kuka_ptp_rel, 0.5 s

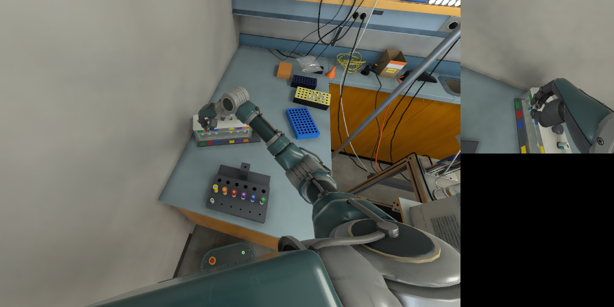R joints 37 22 -34 89 48 -69 -14, 606 -32 185, 5 5 -100, 69 72 7, 6, tips 15 37 124, 24 57 125, 6 58 125, -10 43 57, -22 42 52. Torso joints 910. Base. Head -13 58. Camera 121 -18 736, 51 -11 -85, -22 -98 0

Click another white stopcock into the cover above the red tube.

PTP_REL {A1 16.08, A2 -9.67, A3 0.09, A4 -34.21, A5 9.07, A6 4.74, A7 -21.75}
GRIP(0.0)
